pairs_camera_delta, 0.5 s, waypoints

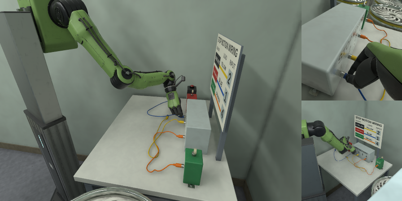R 169 78 918, 41 81 42, -18 52 -83, 0, tips 18 41 122, 17 54 123, 7 44 66, -10 42 58. Base. Camera 1406, -2 -89 -45

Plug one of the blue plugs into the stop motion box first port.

position x=-21 y=-22 z=-7 rotation rx=-1.7 ry=-0.3 rz=+0.6 grip=+14 thumb thumb_x=-3 thumb_y=-15 thumb_z=+2 index index_x=-2 index_y=+13 index_z=+2 middle middle_x=-1 middle_y=-1 middle_z=+8 ring ring_x=+0 ring_y=-1 ring_z=+7 | base forward=+0 left=+0 turn_left=+0.0
